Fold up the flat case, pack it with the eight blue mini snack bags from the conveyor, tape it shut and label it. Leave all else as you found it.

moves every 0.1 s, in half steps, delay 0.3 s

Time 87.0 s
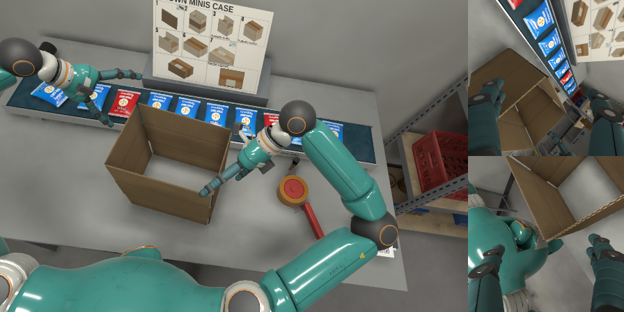C562 R507655312444579474556559558126t500425645i512574647m488574647e592642285 L447655367556579525556441558126t500575645i512426647m488426647e355625309

R422536520 L578536480499500498500m500502501
R432550517i500495502 L570550484m500505502
R445558513i500492503 L555560487m500508503
R459562511501500504500i500491503 L541562489m500509503
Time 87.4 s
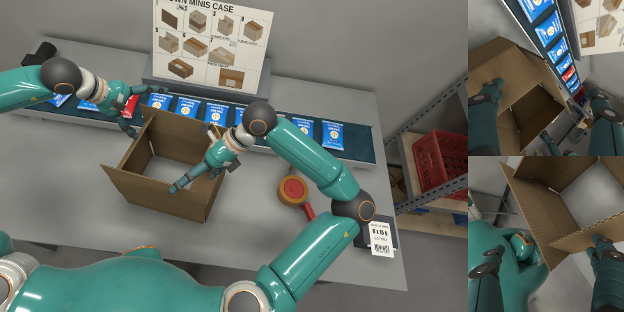C562 R490661316445579474557558557126t500425645i512580644m488574647e583644298 L463661362555579525557442558126t500575645i512426647m488420644e364624316

R476550510501506502500i500492503 L522548491501504497500m500508503e512510511
R492532509498512501500 L508530493502512499500m500504502
R504518507497518499500i500501500m500501500 L496516493503518501500m500499500
R513508507497522499500i500503499 L488508495501522502500m500497499
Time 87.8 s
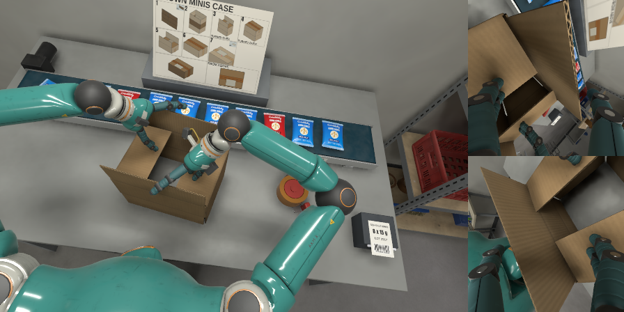C562 R482672319444580476559558557126t500424645i512572647m488573647e578649303 L472673360556579524558442557126t500575645i512426647m488428647e369627321

R517504507499526496500m500503499 L484504495501524502500i500498499
R519504509499528496500m500505498 L482504495501528504500
R519504509499530496500t500501501m500506498 L481504493501530504500i500495498
R520506510499530496500m500507497 L481506493499530504500t500499501
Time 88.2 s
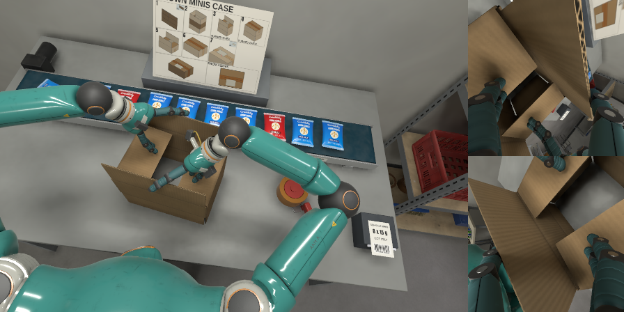C562 R483674320442580484567557546126t500424645i512573647m488570648e582648300 L471674358558580516567442546126t500576645i512429648m488427647e368629321

R519506513498530492500m500509497 L481506491500530506500t500498501i500493497
R521506512495530491500t500504502 L480506490505530509500t500497502i500492497
R519506515486524488500t500505502m500511496 L482506489512522513500t500496502i500491496
R517508515478516484500m500511496e487486512 L484508488519514515500t500495502
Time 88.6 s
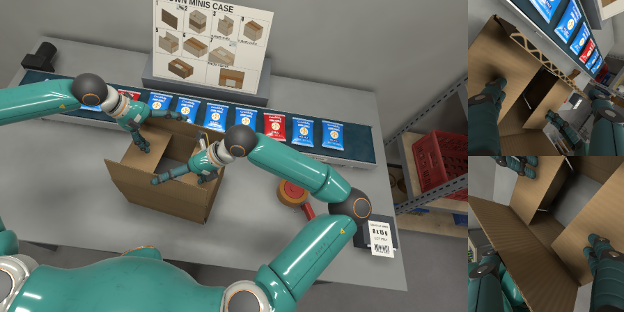C562 R486674322443582495576556533126t500422644i512574647m488569648e585646296 L468674356557582505576444533126t500578644i512430648m488426647e367631321

R516508518474510483500t500506502m500512495e477486522 L485508486524512517500i500491496
R517508515478508482500 L483506486522510518500t500494503i500496498
R521502512493510477500 L481500491507510523500t500493503i500502501
R524494509510512472500t500507503m500497501 L477492495490510528500t500492503i500504502
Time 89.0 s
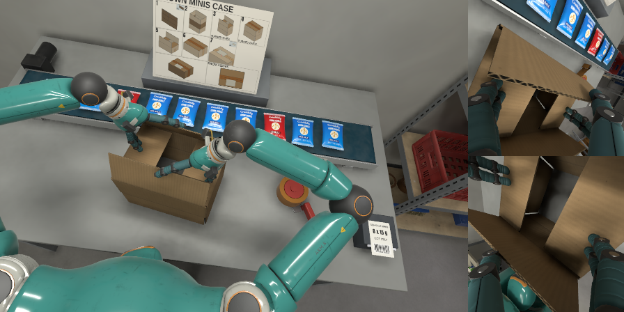C562 R489675325451587492586549515126t500423645i512574647m488575647e582642298 L465675354549587508586451514126t500578644i512422645m488426647e367630321

R527492506519512469500m500494502 L477490495481512531500t500491504i500504502e545476515
R529492506521512468500t500509504m500494503 L474494496477512534500t500490504
R532496507521512466500t500511505 L469498495477512534500t500488505
R533504511521512466500t500512505m500498501 L468506491477510534500t500487505
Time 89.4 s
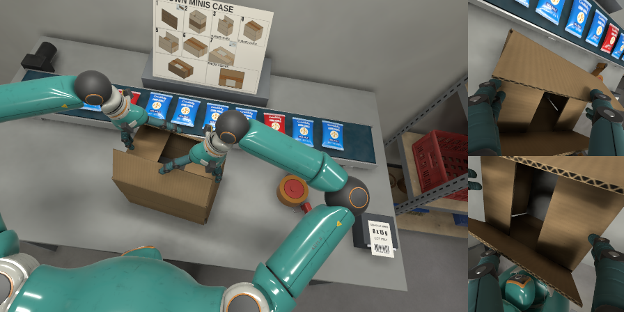C562 R493674326467595498594533510126t500421643i512574647m488578645e579636299 L461673352533594502594467510126t500580644i512424646m488426647e373626322

R529524520522510470500t500512505 L472526484476508531500t500487505
R525544526522508476500t500512504 L478546477476508524500t500487504
R517554522515504483500t500512504 L483554480485504517500
R511550515507502487500t500512504 L489550487492502513500t500489504
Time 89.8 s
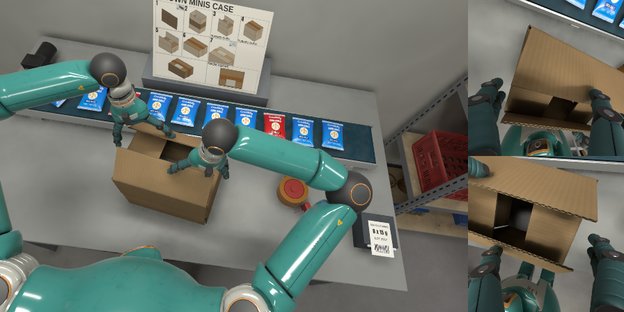C562 R499674328488598516599511508126t500422644i512574647m488574647e576630300 L455674350512598485599489508126t500577645i512425646m488426647e382624326

R507532508501502491500 L493532492t500491503
R508516504 Lt500492503
L496506499499500504500t500494502
Lt500495502
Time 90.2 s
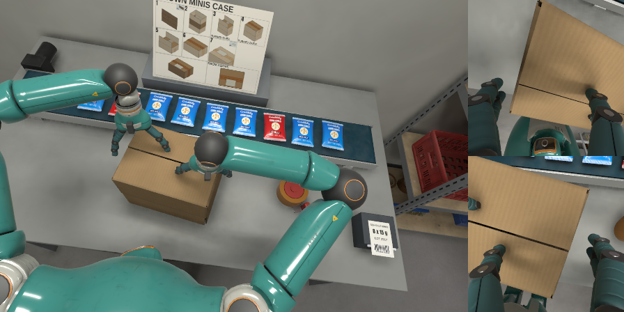C562 R500683332495597523600503507126t500426646i512574647m488574647e575633302 L453683347504597477600497506126t500572647i512425646m488426647e383628328

Rt500507503 Lt500496502
R504500501t500507501i500496500m500496500 L494500502t500495500i500505501m500504500
R504476499t500511500i500488500m500488500 L492480507499502503500t500490499i500513501m500512500
R507446496501504496500t500510499i500488500 L487454512t500491499
